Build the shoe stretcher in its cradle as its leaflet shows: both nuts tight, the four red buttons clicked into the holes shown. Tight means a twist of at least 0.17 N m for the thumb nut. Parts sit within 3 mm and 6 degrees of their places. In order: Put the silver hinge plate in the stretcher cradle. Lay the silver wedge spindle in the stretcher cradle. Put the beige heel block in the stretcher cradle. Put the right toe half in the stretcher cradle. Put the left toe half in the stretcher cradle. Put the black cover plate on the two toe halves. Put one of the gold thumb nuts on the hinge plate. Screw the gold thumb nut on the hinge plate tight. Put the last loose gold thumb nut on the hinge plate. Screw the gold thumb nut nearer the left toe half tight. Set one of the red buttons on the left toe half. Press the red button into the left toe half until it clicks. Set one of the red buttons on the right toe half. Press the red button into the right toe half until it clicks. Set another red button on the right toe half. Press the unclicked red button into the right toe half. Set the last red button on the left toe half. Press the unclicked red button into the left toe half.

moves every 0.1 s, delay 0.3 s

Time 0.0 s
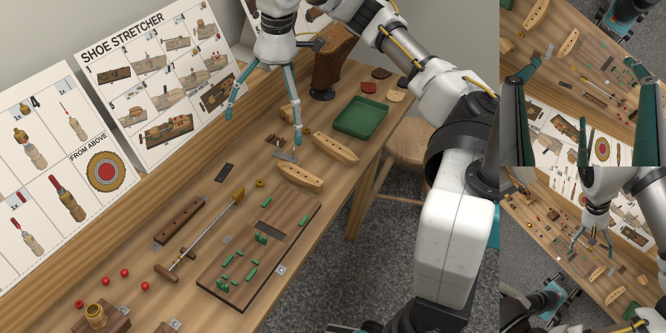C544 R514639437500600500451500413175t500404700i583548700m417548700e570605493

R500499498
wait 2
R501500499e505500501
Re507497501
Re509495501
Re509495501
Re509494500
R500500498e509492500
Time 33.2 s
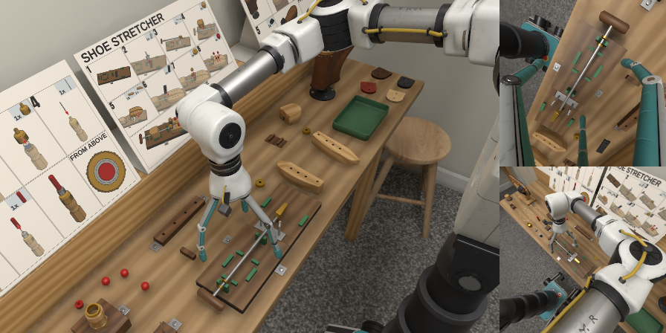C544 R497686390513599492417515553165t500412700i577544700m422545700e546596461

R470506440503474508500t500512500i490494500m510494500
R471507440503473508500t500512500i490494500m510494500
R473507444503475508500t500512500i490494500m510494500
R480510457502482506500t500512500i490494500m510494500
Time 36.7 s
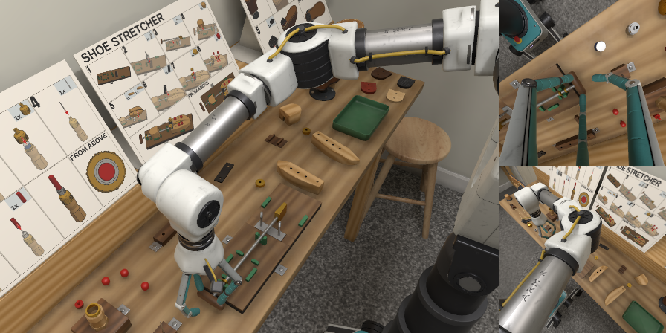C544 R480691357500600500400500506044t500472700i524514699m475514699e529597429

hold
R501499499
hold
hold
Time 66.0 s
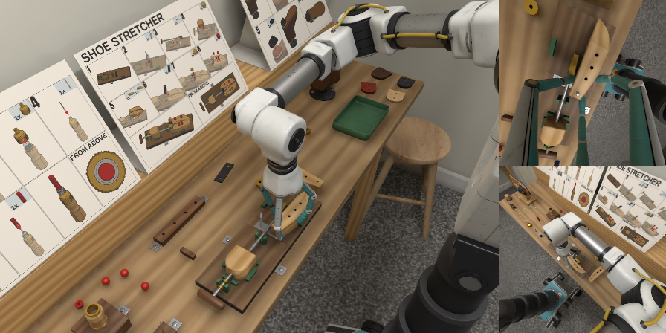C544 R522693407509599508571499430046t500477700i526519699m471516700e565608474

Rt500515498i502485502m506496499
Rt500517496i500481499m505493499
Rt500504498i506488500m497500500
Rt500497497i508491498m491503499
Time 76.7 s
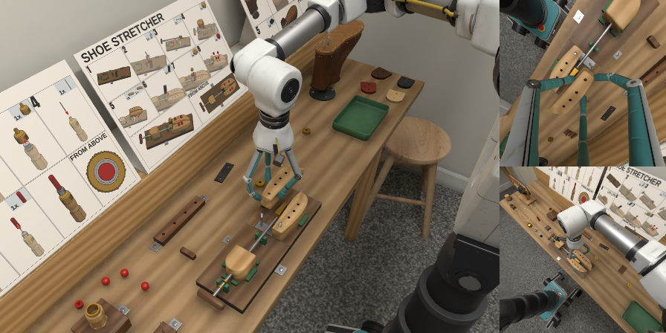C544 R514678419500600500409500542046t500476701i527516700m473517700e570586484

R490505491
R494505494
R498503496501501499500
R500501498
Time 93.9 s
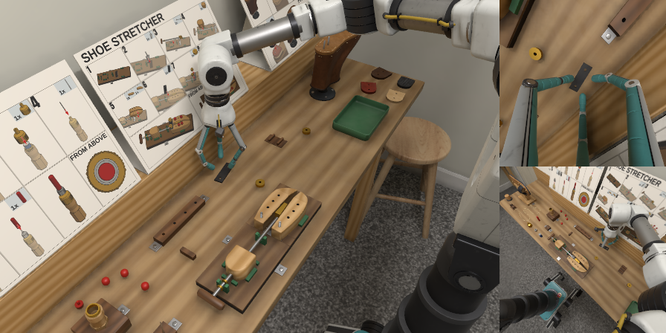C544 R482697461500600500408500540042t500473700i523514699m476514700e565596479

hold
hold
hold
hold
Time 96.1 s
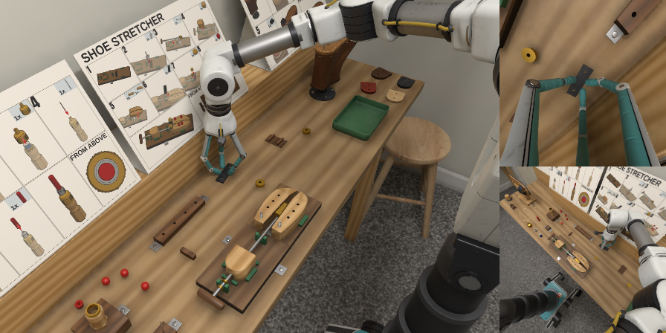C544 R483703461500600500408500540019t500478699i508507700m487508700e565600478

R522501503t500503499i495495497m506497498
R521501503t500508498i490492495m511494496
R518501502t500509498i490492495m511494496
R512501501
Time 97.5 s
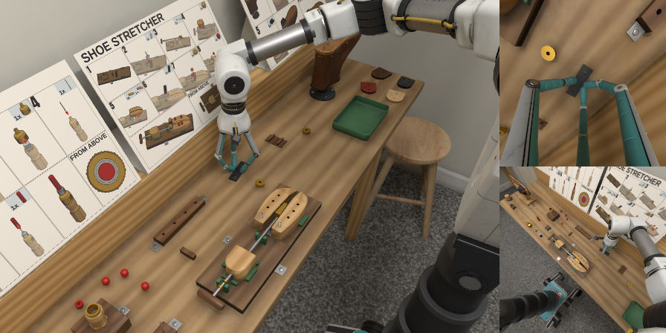C544 R491703463500600500408500540013t500480698i504507698m491506698e573599483

Rt500497500i502501500
R500498499i500500501e499497500
R500493499
R500487499t500503499i496498499m504498499
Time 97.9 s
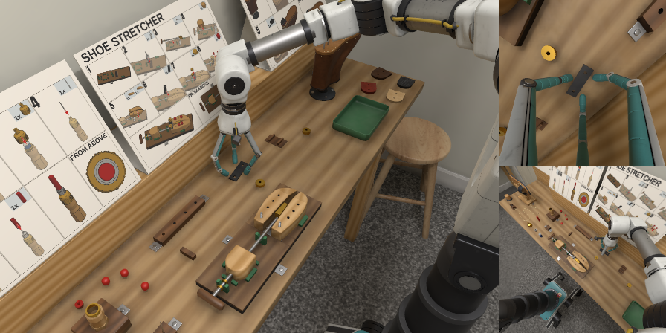C544 R492703463500600500408500540048t500470700i526515699m474515699e573599483

R501477499t500502500i499500500m501500500
R501469499
R500468499m498501501
R500475498
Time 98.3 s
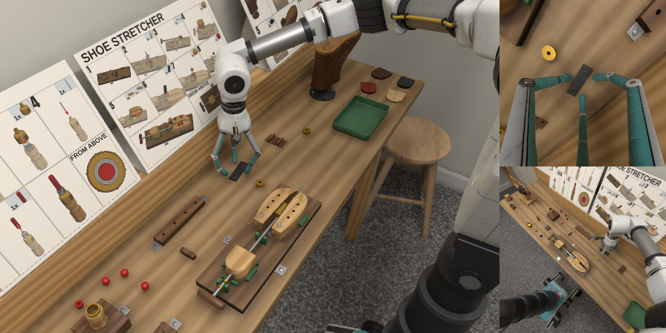C544 R491702463500600500408500540048t500469699i526515700m474515699e573597483

R500484498m499500500
R500492498
hold
hold
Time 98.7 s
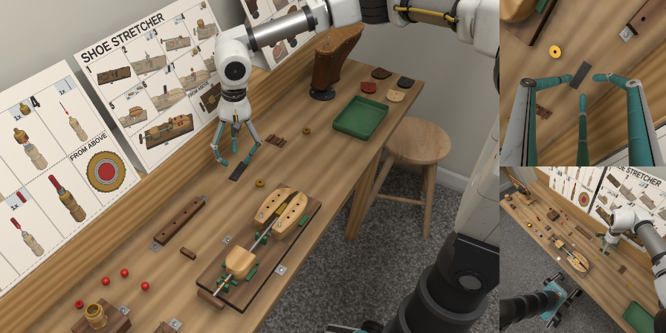C544 R492693463499600501408499540047t500470700i526515700m475515700e574593485

R500488499
R500475499
R500456499
R500444498
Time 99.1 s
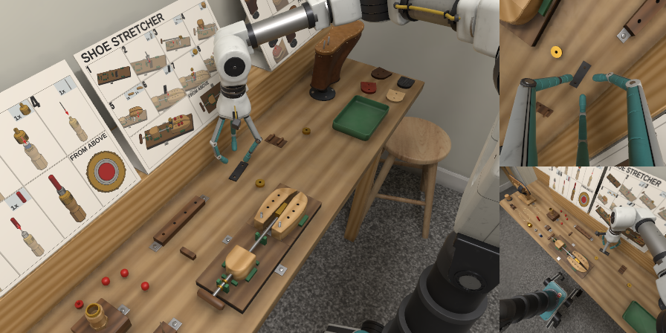C544 R492691463500600500408500540047t500470700i526515700m474515700e574592485

R500446498
R500457497
R500474498
hold
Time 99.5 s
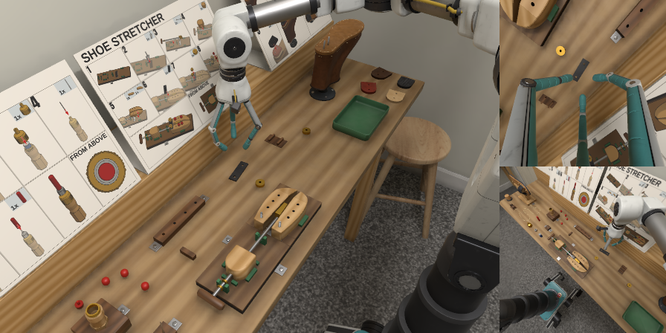C544 R491677463499600501408499540047t500470700i526515700m474515700e575587487

hold
hold
hold
Rt500496501i503501501m497502501
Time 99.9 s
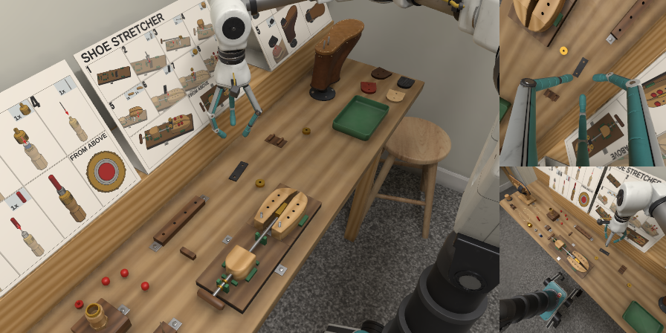C544 R491669463499600500408499540047t500470700i526515700m474515700e576582488

Rt500480504i517509504m483510504
Rt500463504i537521504m463521504
Rt500448500i547527500m452528500
Rt500461497i540523495m460523495
Rt500473496m478513495
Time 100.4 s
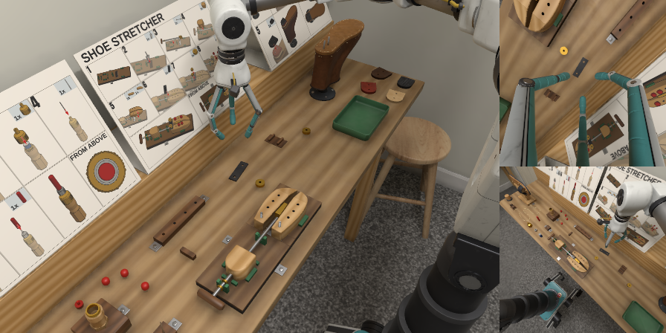C544 R491669463500600500408500540072t500457703i536521703m464521703e576582487

hold
hold
hold
R501488499500502500500t500505500i495497500m505497500
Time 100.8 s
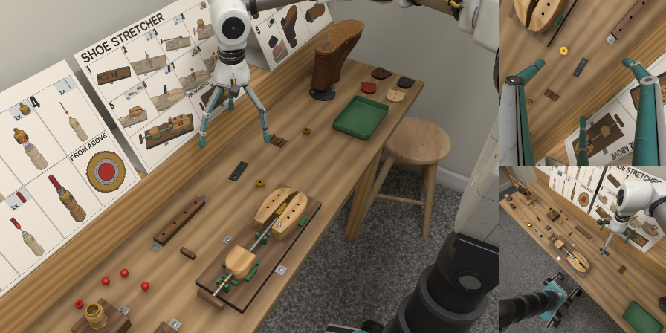C544 R491669463500600500408500540175t500407700i582547700m417548700e576582487

R501474499500506500500t500511500i490494500m510494500
R501453499500515500500t500511500i490494500m510494500
R502439498500524500500t500510500i490494500m509494500
R504432495500534500500t500510500i490494500m510494500
R508440491500540500500t500510500i490494500m510495500e506473503
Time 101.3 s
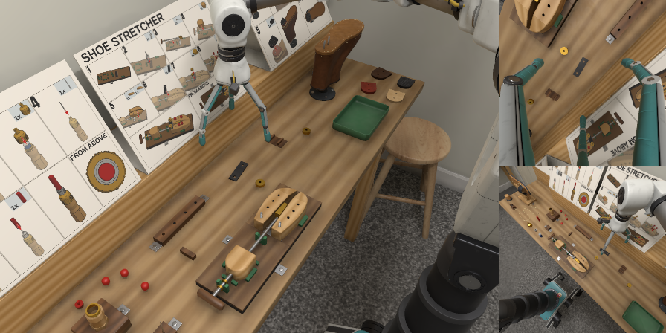C544 R491666463500600500409500542167t500410700i577545700m422545700e576581488

R517475484500544500500t500510500i490494500m510495500e509486504
R524515478500544500500t500510500i490494500m510495500
R526549475500542499500t500510500i490494500m510494500
R523566477500539500500t500510499i490494500m510494500
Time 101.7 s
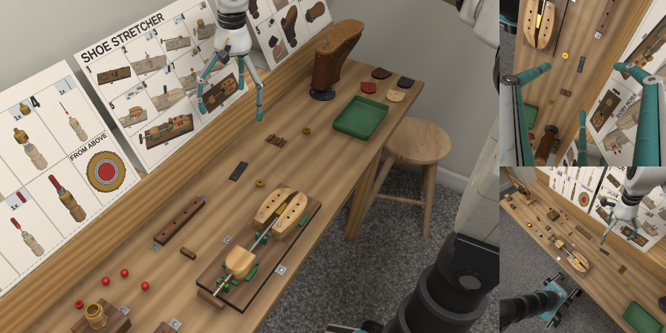C544 R492646462499600500429499570137t500424700i564537700m435537700e578572489

R515574483500538500500t500510499i489494500m510494500
R506577491500537500500t500511500i489494500m510494500
R493577500499536500500t500512500i489494500m510494500
R482575507500535500500t500512500i489494492m510494497
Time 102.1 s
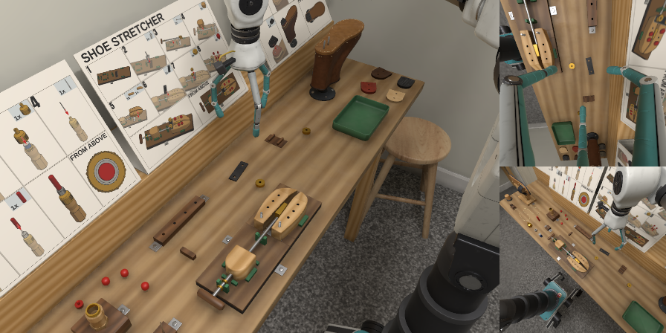C544 R499653456500600501465499594113t500436700i553530700m446531700e581576490

R475571512500534501500t500512494i489494482m510494487
R475565512501531501500t500512482i490494471m510494477
R481553510501523501500t500512472i497499486m509495472
R488539505501514501500t500506483i498499487m503498487
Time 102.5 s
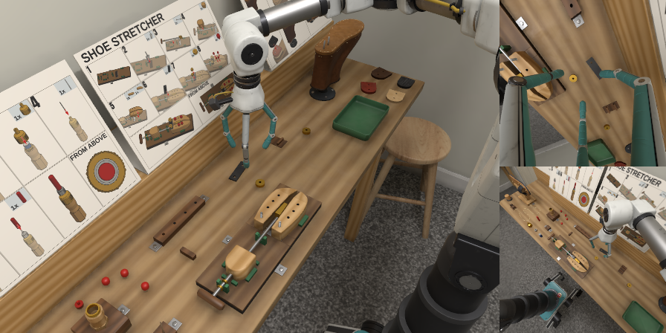C544 R499682454501600500512500599078t500452699i537521698m461523699e578588488

R494522502t500504487m501499491
Rt500503501i494496494m504498499
R500501499500501501500t500502495i500500498m501500496
hold
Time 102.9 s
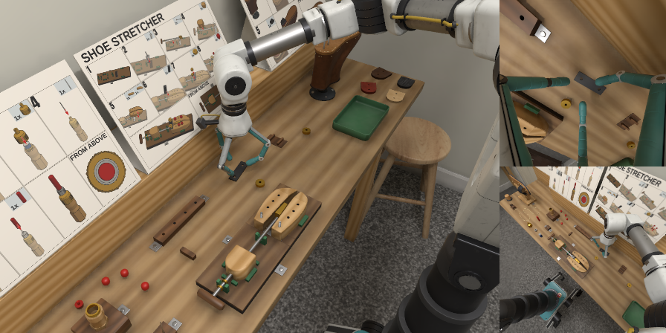C544 R493700458501600500539499592051t500467676i528516674m474515672e572599482

hold
R500499499
R500503499
R500510500
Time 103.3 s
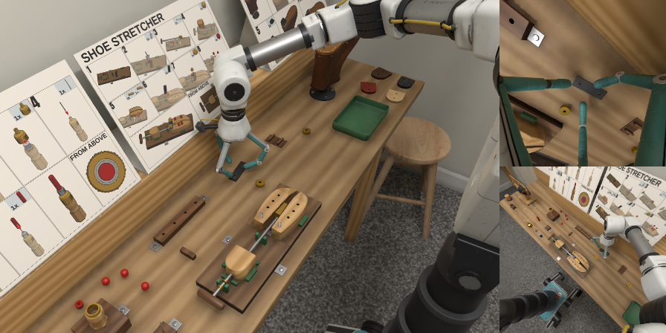C544 R492704458500600500543500590046t500470669i525515668m475515668e572600482

R501517500
R501520500
R501516500
R500509499
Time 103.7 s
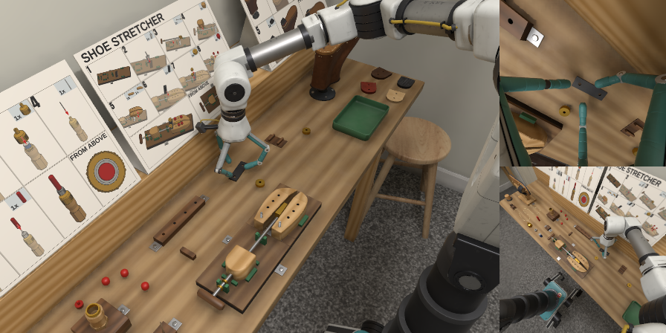C544 R491705458500600500543500590048t500470668i526515668m474515667e572601481

hold
hold
Rt500499500
hold
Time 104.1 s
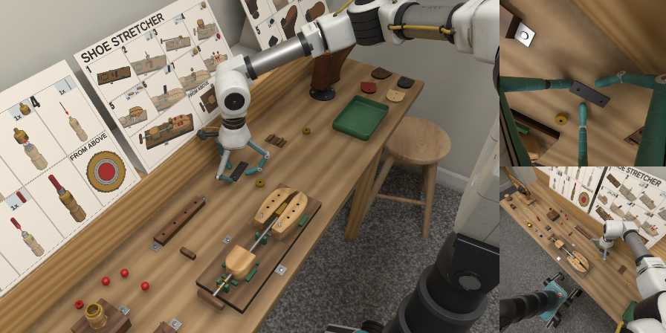C544 R492711459500600500543500590048t500470668i526515668m474515667e571604480

Rt500502500i498498500m502498500
Rt500504501i496497500m504497500
hold
Rt500504501i496498500m504498500
Rt500505500i496498500m504498500
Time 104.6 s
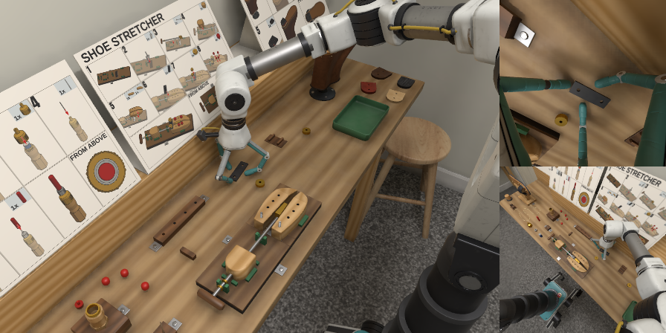C544 R491711459500600500543500590045t500471667i525514667m475514667e571604480

Rt500505500i496498500m504498500
Rt500505500i496498500m504498500
Rt500504500i496498500m504498500
Rt500504500i496498500m504498500
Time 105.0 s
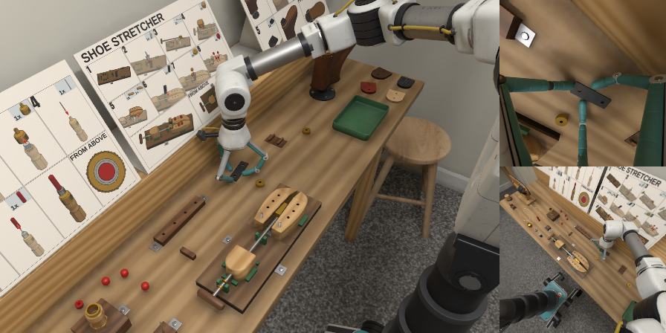C544 R491711458500600500543500590035t500476667i521512667m479512667e571604480

Rt500499500i496498500m500500501
Rt500501499i497499498m503499498
Rt500504498i494497497m506497497
Rt500506498i493497496m508497496
R501496499t500504499i494498497m507497497
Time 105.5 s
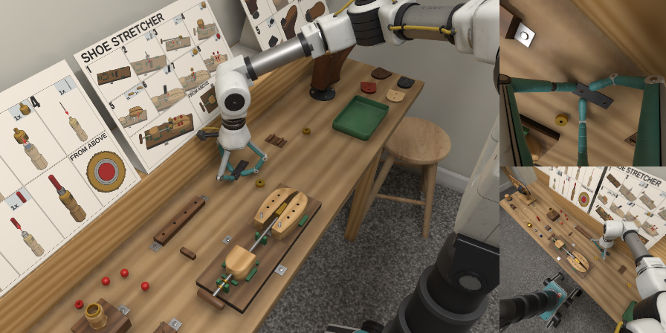C544 R491711458500600500543500590026t500481667i517509668m483510668e571604480

R501490499i493497496
R502480496500493500500t500502499e502487506
R504469491500483500500
R512465477500471500500i493497497
R524469458500461500500i493498497
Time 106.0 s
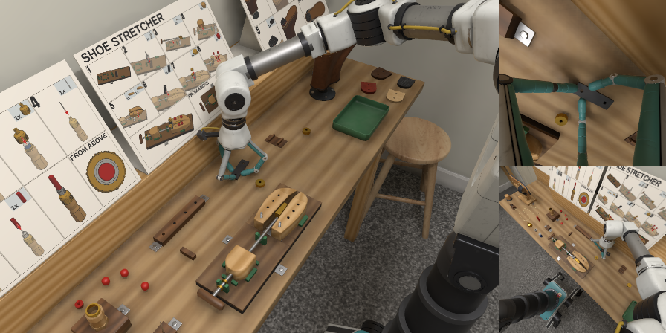C544 R492711459500600500543500590024t500484666i517509667m483509667e571603480

R534475441500454500500
R539479433500451500500
R540480430500450499500
R540481429500450499500
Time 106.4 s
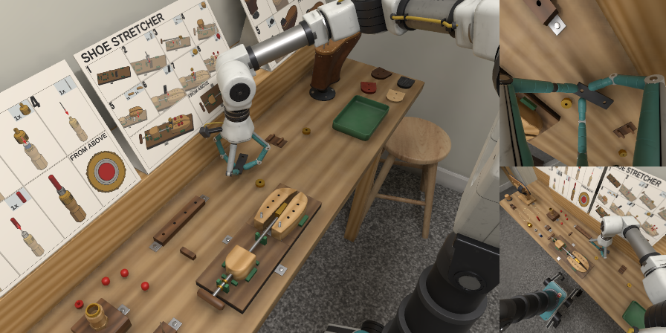C544 R494702455500600500523500597023t500484665i517508667m483509667e573597483

R539480430500450499500
R538482432500451499500
R534487442500458499500
R525496457500470499500
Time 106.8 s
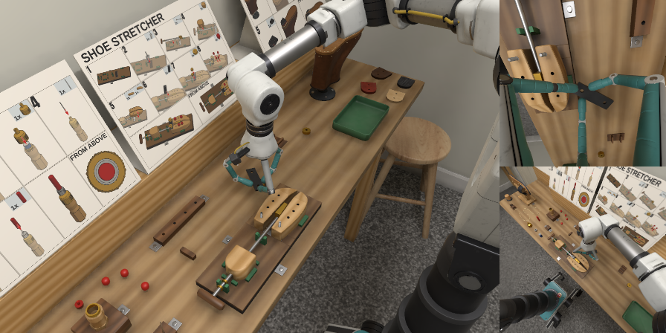C544 R508695430499600500460499592023t500484665i517508667m483509667e573594484

R516503474500482499500
Re495500497
Rm508498496
hold
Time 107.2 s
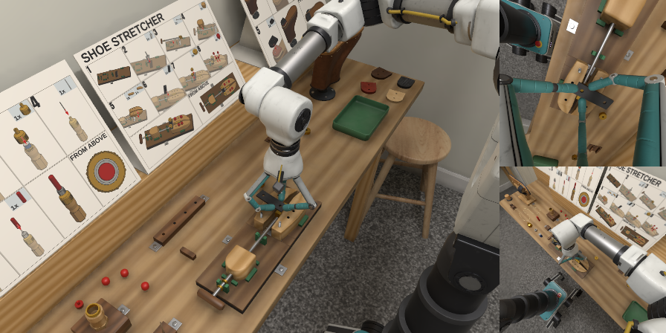C544 R519690412499600501423499564023t500484665i517508667m483509667e567592481

hold
hold
R497500494499499500500
R493502490
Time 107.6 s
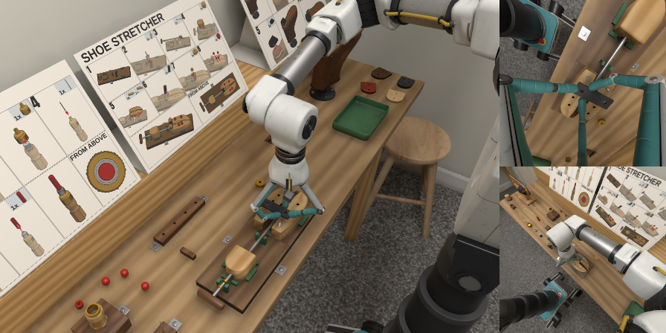C544 R522691408500600500417500555023t500484665i517508667m483509667e565592480

R492504488
R492505490499499500500
R496504494
R498502497
hold
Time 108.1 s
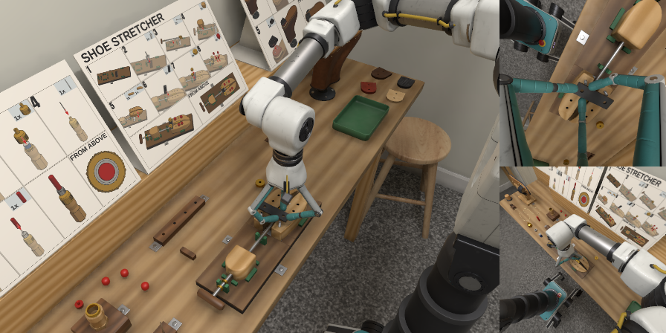C544 R520692406500600499416500555023t500484665i517508667m483509667e564593478

R500499499
hold
Rt500502499
R500499499501500501500
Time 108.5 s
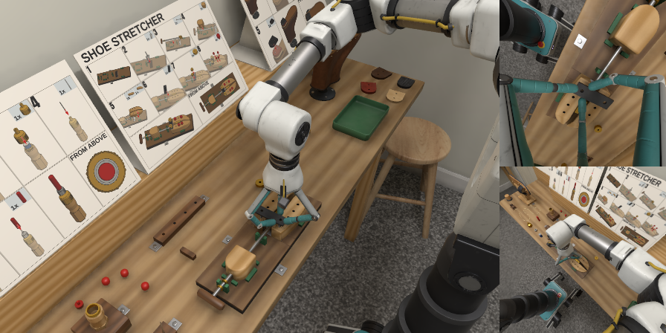C544 R519694404500600499416501554023t500484665i517508667m483509667e563594478

R500501500
R500502500
R500504500501500500500
R500504500
R500504499
R500503499i493499498
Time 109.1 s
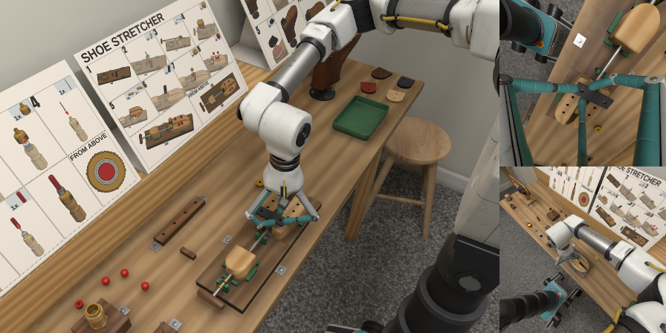C544 R519694405499600499416500554023t500484665i517508667m483509667e563594478

R501502499
hold
hold
R500499499i492498496
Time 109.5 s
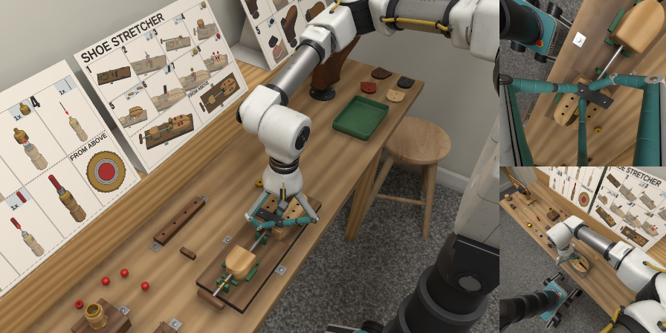C544 R519696405499600500416500554023t500484665i517508667m483509667e562595477

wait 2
R500501499
R500504499
R500506499
R500506499
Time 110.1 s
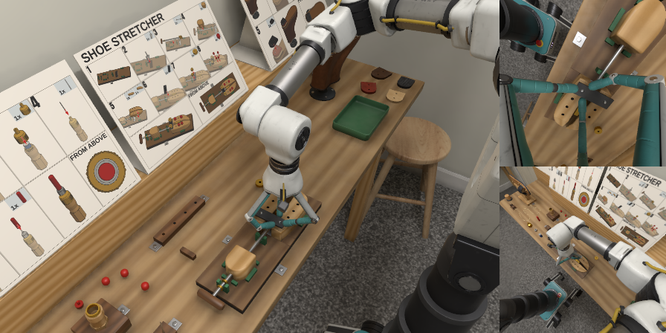C544 R519696405499600500416500554023t500485665i517508668m483509667e562595477

R500504499
Rm507498497
hold
hold
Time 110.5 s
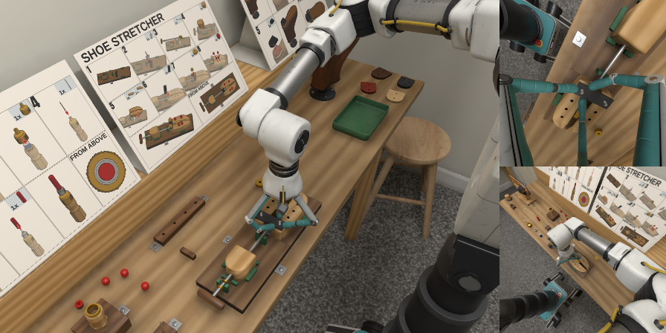C544 R519698405500600500416500554023t500485665i517508668m483509667e562596477

Ri494499497m506499497
R501499499t500501500i498500499m502500499
Rt500499500i501500500m499500500
Rt500498500i501501500m499501500
Rt500497500i502501500m498501500
Rt500497500i503502500m497502500
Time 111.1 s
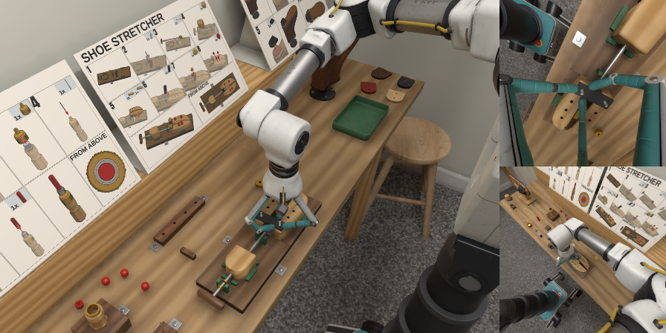C544 R519698405499600500416500554023t500485665i517509668m483509667e562597477

Rt500494500i505503500m495503500
Rt500491501i506504500m494504500
Rt500492502i504503500
hold
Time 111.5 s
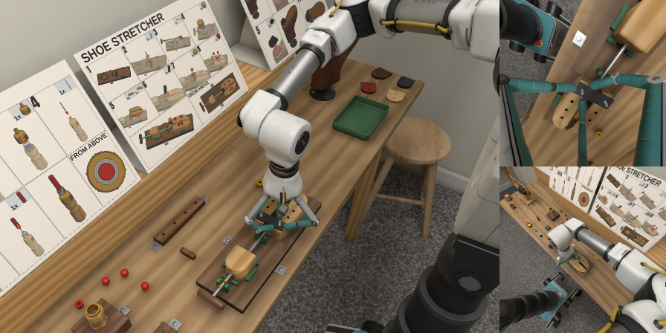C544 R519698405499600500416500554028t500482665i519510668m481510667e562597477

Ri500501500
hold
R500497499
R501492499
R501485499
R501476499
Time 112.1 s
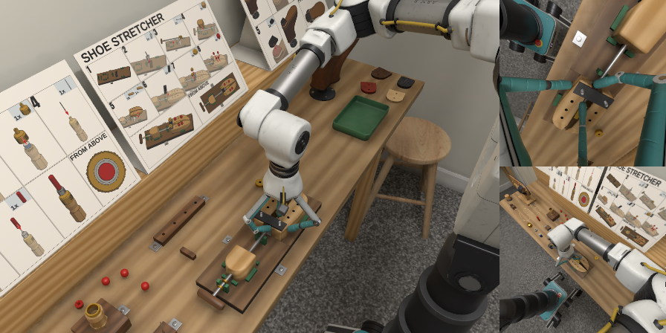C544 R519698405499600500416500554044t500472667i525514668m475514667e562597477

R501470499
R501471499
R501476499
R501485498
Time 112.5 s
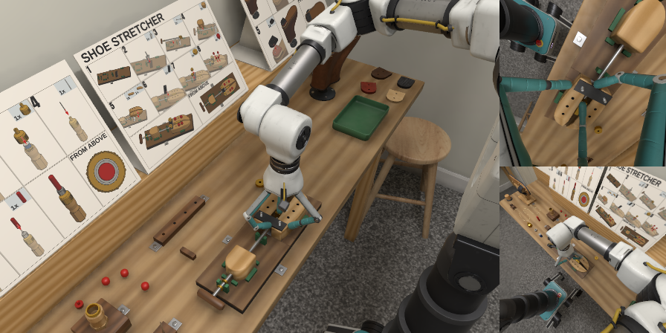C544 R519695405499600500416499554044t500472667i525514668m475514667e563595477

R500492499
hold
hold
hold
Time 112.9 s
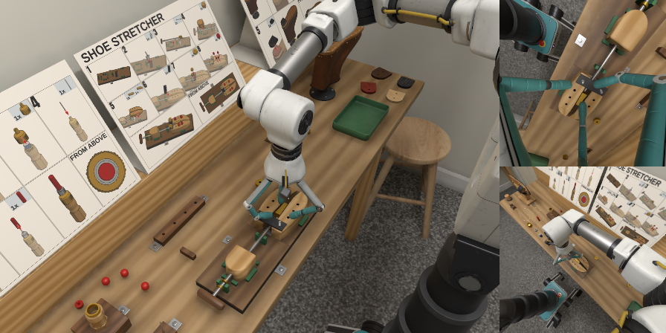C544 R519686405499600500416499554044t500472667i525514668m475514667e563590479

Rt500496504i502501503m498501504
Rt500481518i514508517m486508518
Rt500458530i535521530m465521530
Rt500445526i543525527m457525527
Rt500456513i536521514m464521514
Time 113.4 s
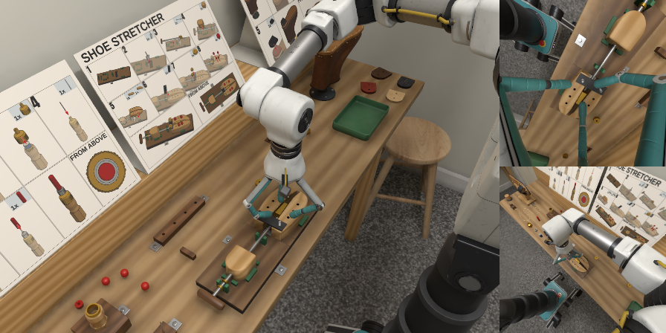C544 R519686405499600500416500554048t500469670i526515670m474515670e563590479

Ri522512502m478512502
Rt500492499i512507499m488507499
Rt500497499
hold
